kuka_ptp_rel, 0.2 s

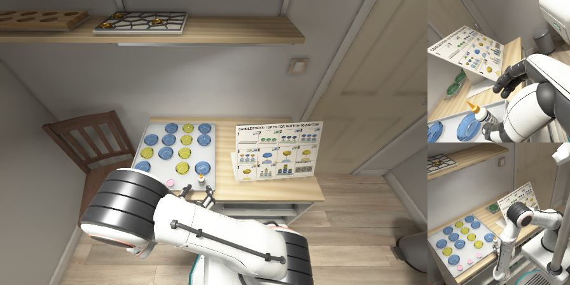R joints -80 49 120 -78 96 -140, 351 228 85, 92 -16 -36, -17 -99 0, 65, tips 21 23 177, 33 110 178, 9 110 178, -14 57 94, -30 55 85. Torso joints 586. Base. Head 0 50. Camera 17 159 828, 64 0 -77, 0 -100 0

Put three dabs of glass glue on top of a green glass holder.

PTP_REL {A1 0.27, A2 0.26, A3 -0.17, A4 -0.22, A5 -0.13, A6 0.09}
